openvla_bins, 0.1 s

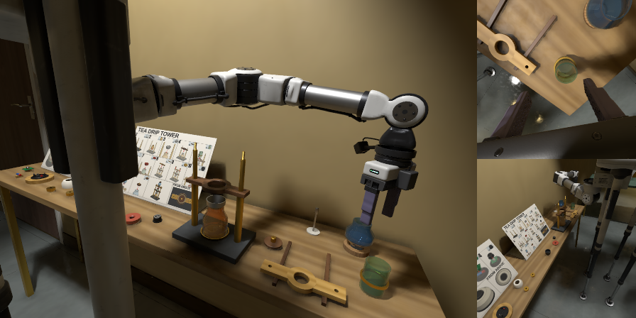R 307 122 493, -7 96 28, 87 -8 48, 73. Base. Camera 432, 6 -96 -28

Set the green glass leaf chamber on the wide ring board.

132 135 129 128 129 128 169 128 128 128
